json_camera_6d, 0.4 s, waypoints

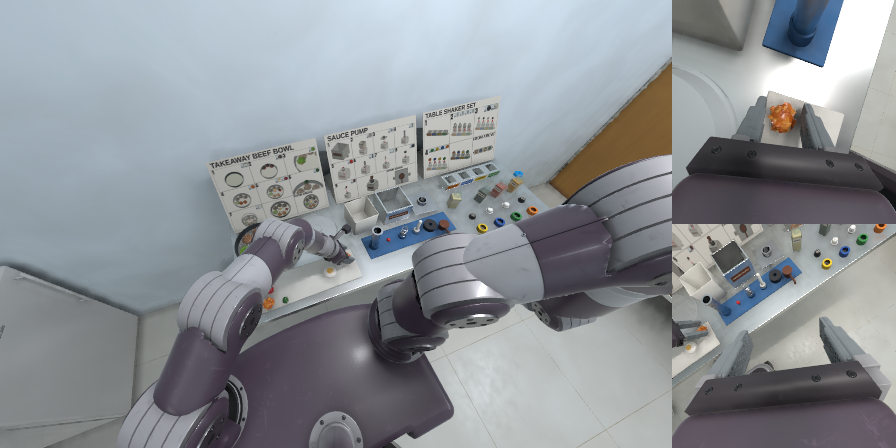R 391 109 631, 7 -13 99, 99 8 -6, 94. L 41 118 952, 47 27 84, 48 72 -50, 48. Base. Camera 884, 0 -56 -83
{"right": {"position": [0.391, 0.109, 0.631], "rotation": [0.072, -0.988, -0.133, 0.995, 0.081, -0.063], "gripper": 0.094}, "left": {"position": [0.041, 0.118, 0.952], "rotation": [0.740, -0.639, -0.208, 0.483, 0.721, -0.497], "gripper": 0.048}, "base": [0.000, 0.000, 0.000]}

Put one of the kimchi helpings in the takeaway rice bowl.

{"right": {"position": [0.391, 0.109, 0.631], "rotation": [0.071, -0.988, -0.134, 0.995, 0.080, -0.064], "gripper": 0.094}, "left": {"position": [0.041, 0.119, 0.954], "rotation": [0.740, -0.639, -0.209, 0.483, 0.722, -0.495], "gripper": 0.048}, "base": [0.000, 0.000, 0.000]}
